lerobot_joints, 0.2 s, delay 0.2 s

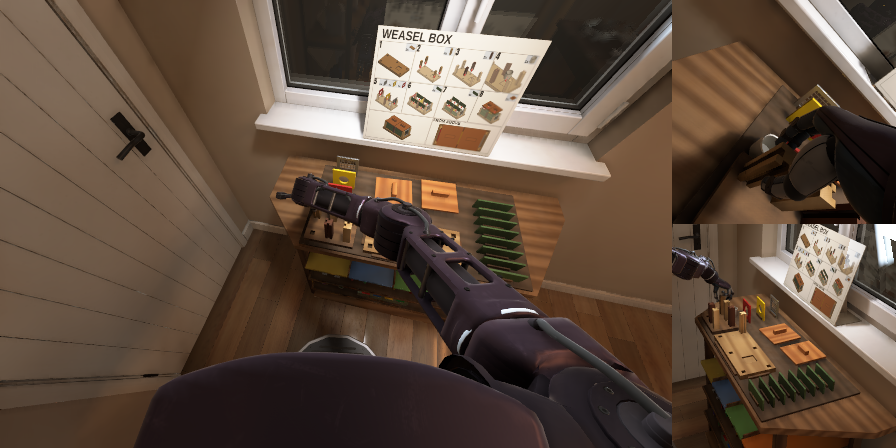R joints 58 -6 -87 49 23 -64 83, 577 92 101, 0 0 -100, 98 -17 0, 35, tips 13 16 105, 20 63 105, 5 63 105, -8 34 55, -18 33 50. Torso joints 815. Base. Head 3 58. Camera 120 3 721, 52 3 -85, 5 -100 0
{"j1.pos": 57.7, "j2.pos": -6.0, "j3.pos": -87.1, "j4.pos": 49.1, "j5.pos": 22.7, "j6.pos": -64.4, "j7.pos": 82.6, "grip.pos": 43, "thumb_x.pos": 13.1, "thumb_y.pos": 15.6, "thumb_z.pos": 104.8, "index_x.pos": 19.9, "index_y.pos": 62.5, "index_z.pos": 105.5, "middle_x.pos": 5.1, "middle_y.pos": 62.9, "middle_z.pos": 105.4, "ring_x.pos": -8.2, "ring_y.pos": 33.8, "ring_z.pos": 55.5, "little_x.pos": -17.8, "little_y.pos": 33.1, "little_z.pos": 50.2, "t1.pos": 815.2, "forward.pos": 0.0, "left.pos": 0.0, "turn_left.pos": 0.0, "pan.pos": 3.1, "tilt.pos": 58.5}

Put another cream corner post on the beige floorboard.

{"j1.pos": 57.7, "j2.pos": -6.0, "j3.pos": -87.1, "j4.pos": 49.2, "j5.pos": 22.6, "j6.pos": -64.6, "j7.pos": 82.6, "grip.pos": 24, "thumb_x.pos": 12.1, "thumb_y.pos": 23.8, "thumb_z.pos": 104.9, "index_x.pos": 19.9, "index_y.pos": 54.2, "index_z.pos": 105.5, "middle_x.pos": 5.0, "middle_y.pos": 55.5, "middle_z.pos": 105.4, "ring_x.pos": -8.2, "ring_y.pos": 33.8, "ring_z.pos": 55.5, "little_x.pos": -17.3, "little_y.pos": 33.0, "little_z.pos": 49.9, "t1.pos": 815.2, "forward.pos": 0.0, "left.pos": 0.0, "turn_left.pos": 0.0, "pan.pos": 3.1, "tilt.pos": 58.5}
